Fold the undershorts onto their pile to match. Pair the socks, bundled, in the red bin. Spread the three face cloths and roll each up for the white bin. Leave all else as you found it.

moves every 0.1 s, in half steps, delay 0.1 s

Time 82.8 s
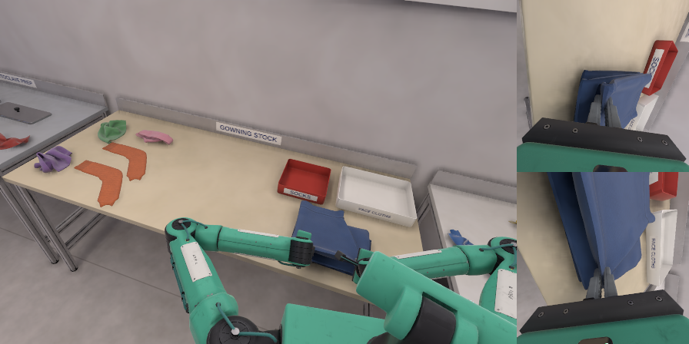C538 R611710394521573565523432570006e691651360 L562711410522572565522431569008e458675387

hold
R502500501500502500510 L498504499497500501510
R504496506500502500504 L500500504
R505492508501500498514 L504494508499500502500e506510500
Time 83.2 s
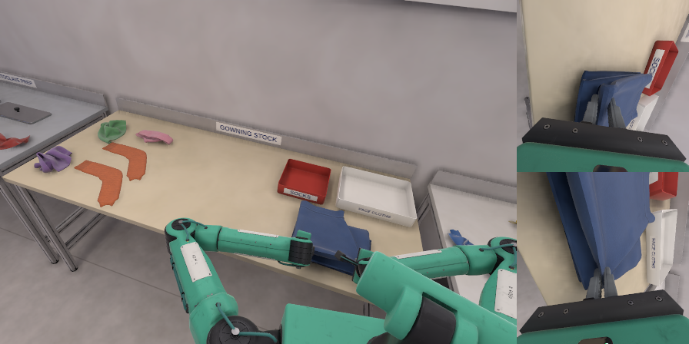C538 R611710394521573565523432569015e690651360 L562711411522573565523432569018e458675387

R504490508 L504488506e507518498
R502490505500500500510 L500490504500500500512e506520496
L501492503e503518497
R499494497 L501494498500500500500e503518497
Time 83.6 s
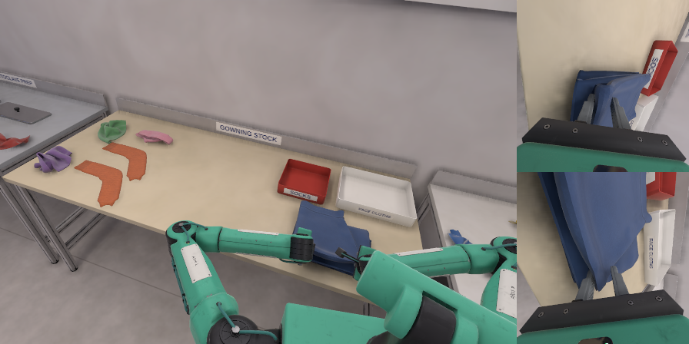C538 R612709396521573565523432569030e691650359 L562710412522573564523432570030e459678387

R496496488496500500500 L498498489497500501500e501516496
R493498478493500502500 L493500478495500502500e502518494
R490500469492500504500 L490500471492500504500
R488502464490500503500 L488502464490500505500
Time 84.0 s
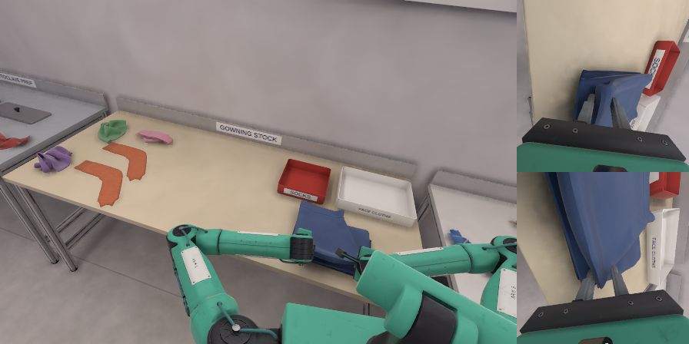C538 R611709392520576562524435572030e691649359 L561710409521576562524435572030e459682386

R487502459488500504500 L487500459488500504500
R487500459485500505500 L486500458485500505500
R488496464483500505500 L488498464483500505500
R490492471482500504508e500488500 L491492471483500506507
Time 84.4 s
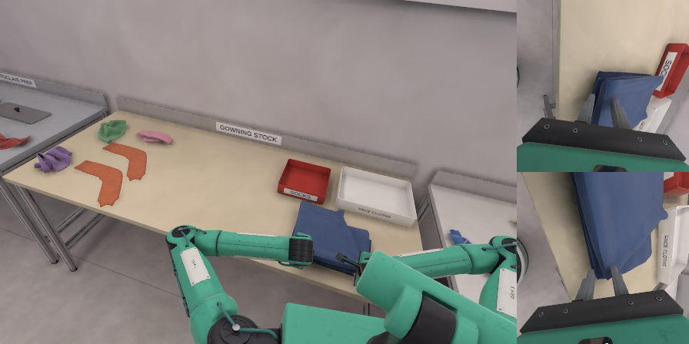C538 R609709385518582555526442578030e690650360 L559710401518582555526442577030e459682385

R495476483476500506500 L495476483478500509500
R500454494471500510515 L498456493471500510507
R502436501470500512500 L501436498469500510500e523452524
R501426503471500510519 L502426501469500510504e527444525
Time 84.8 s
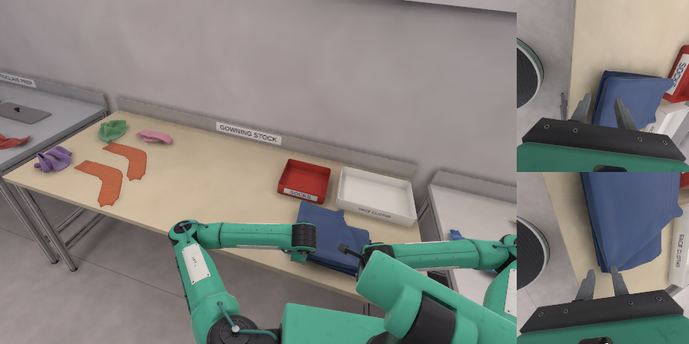C538 R608702382513591538529459587038e692646358 L558703399513591539529459587044e461678388

R500428506476500508500 L502428505473500509500e520430522
R503434510481500506504 L504436508480500508504e509416516
R505442515483500505500 L504440512483500505500e507408509
R506444517483500505503e501492498 L507442515485500505504e507410505
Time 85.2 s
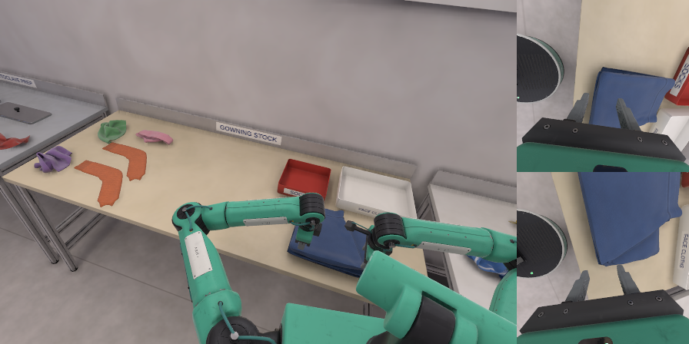C538 R608688384507597522530476592053e695639354 L558689400507597522531477592053e465663392

R508446520483500505500e499484497 L508444520485500505500e510412502
R507448522485500505504 L509448522483500505503e511414498
R507450526485500505500 L508450524483500505500e518418496
R508456524485500505500 L508454524485500505500e520442499
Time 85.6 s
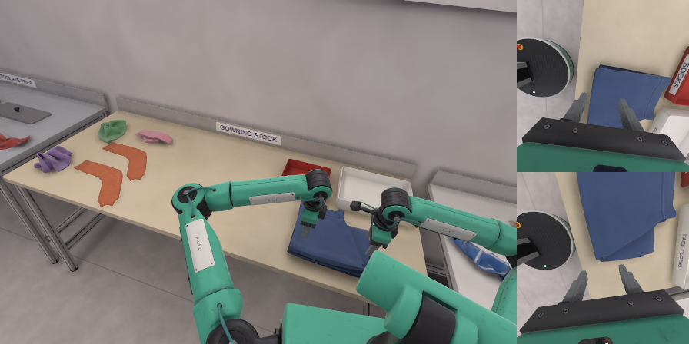C538 R610676389504599510531489594060e695635353 L560678405503599510531489594060e467643393

R505472515490500503500 L505472515e516476502
L502490505e508492501
R498498499
hold
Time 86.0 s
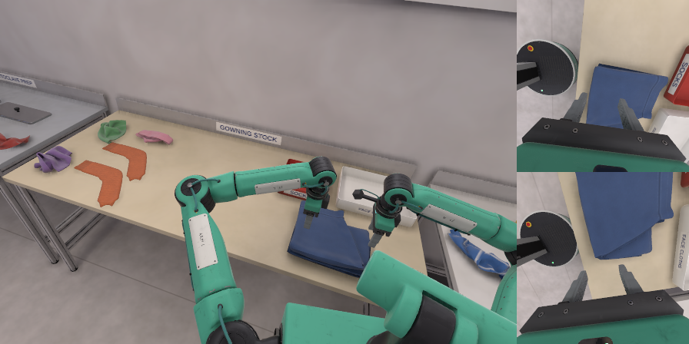C538 R611672392502600504531495595060e694634354 L561673409501600505531495595060e470635393

hold
B500502499
B500506499
B500510498
